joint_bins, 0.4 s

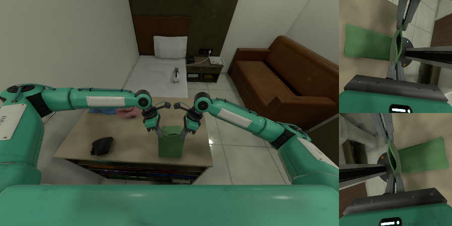R joints 53 37 -64 118 88 -89 -9, 414 -64 984, -29 36 -89, 94 -5 -33, 5. L joints 84 36 -99 115 104 -66 -17, 420 47 986, -34 -32 -88, -94 6 34, 5. Torso joints 720. Base. Head 0 50. Camera 133 0 1506, 64 0 -77, 0 -100 0

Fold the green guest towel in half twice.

129 114 123 80 142 118 99 0 117 110 126 78 153 109 93 0 130 128 128 128 128 128
